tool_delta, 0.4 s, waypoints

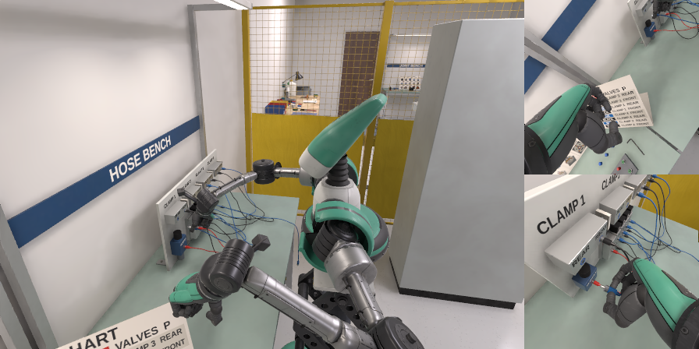R -284 687 1009, -43 90 -13, 7 18 98, 0, tips 18 36 105, 19 56 107, 7 45 62, -10 43 56, -22 42 51. L -123 506 438, 0 100 0, 81 0 -59, 10, tips 18 -29 106, 18 -65 107, 6 -43 74, -10 -40 65, -21 -39 59. Base. Camera 886, 0 40 92, 100 1 0

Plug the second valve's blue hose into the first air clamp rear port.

R538512491501510518500t502518489i504482488m500500500r500500500l500500500 L500500500t500501500i500500500m500500500r500500500l500500500 B500500500
